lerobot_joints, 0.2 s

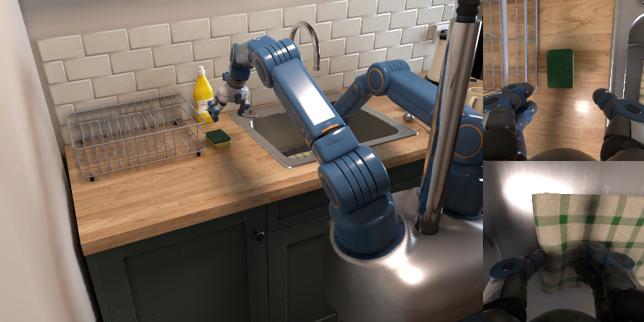R joints -5 74 -19 66 -3 37 3, 603 -171 765, 7 0 -100, 100 -2 7, 35, tips 0 -31 116, 15 27 118, -15 27 118. L joints -8 53 -7 57 -30 55 109, 687 197 1041, 34 16 -93, 8 -99 -14, 76, tips 0 50 116, 15 -49 118, -15 -49 118. Torso joints 193. Camera -603 672 1604, 81 -33 -48, -39 -92 -5
{"right_j1.pos": -5.5, "right_j2.pos": 73.9, "right_j3.pos": -19.2, "right_j4.pos": 65.7, "right_j5.pos": -2.8, "right_j6.pos": 37.3, "right_j7.pos": 3.3, "right_grip.pos": 31, "right_thumb_x.pos": 0.0, "right_thumb_y.pos": -31.1, "right_thumb_z.pos": 116.0, "right_index_x.pos": 15.2, "right_index_y.pos": 26.9, "right_index_z.pos": 117.7, "right_middle_x.pos": -15.2, "right_middle_y.pos": 26.9, "right_middle_z.pos": 117.7, "left_j1.pos": -8.3, "left_j2.pos": 52.6, "left_j3.pos": -6.9, "left_j4.pos": 57.2, "left_j5.pos": -30.0, "left_j6.pos": 55.0, "left_j7.pos": 108.5, "left_grip.pos": 67, "left_thumb_x.pos": 0.0, "left_thumb_y.pos": 50.3, "left_thumb_z.pos": 116.1, "left_index_x.pos": 15.1, "left_index_y.pos": -48.8, "left_index_z.pos": 117.5, "left_middle_x.pos": -15.3, "left_middle_y.pos": -48.8, "left_middle_z.pos": 117.5, "t1.pos": 192.5}

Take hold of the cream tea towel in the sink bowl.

{"right_j1.pos": -5.3, "right_j2.pos": 74.4, "right_j3.pos": -19.2, "right_j4.pos": 65.6, "right_j5.pos": -2.8, "right_j6.pos": 36.2, "right_j7.pos": 3.3, "right_grip.pos": 19, "right_thumb_x.pos": 0.0, "right_thumb_y.pos": -21.1, "right_thumb_z.pos": 112.0, "right_index_x.pos": 15.3, "right_index_y.pos": 18.9, "right_index_z.pos": 114.7, "right_middle_x.pos": -15.2, "right_middle_y.pos": 18.9, "right_middle_z.pos": 114.7, "left_j1.pos": -8.3, "left_j2.pos": 52.8, "left_j3.pos": -6.8, "left_j4.pos": 56.9, "left_j5.pos": -29.9, "left_j6.pos": 55.2, "left_j7.pos": 108.4, "left_grip.pos": 67, "left_thumb_x.pos": 0.0, "left_thumb_y.pos": 50.6, "left_thumb_z.pos": 116.1, "left_index_x.pos": 15.2, "left_index_y.pos": -48.5, "left_index_z.pos": 117.3, "left_middle_x.pos": -15.3, "left_middle_y.pos": -48.5, "left_middle_z.pos": 117.3, "t1.pos": 192.3}
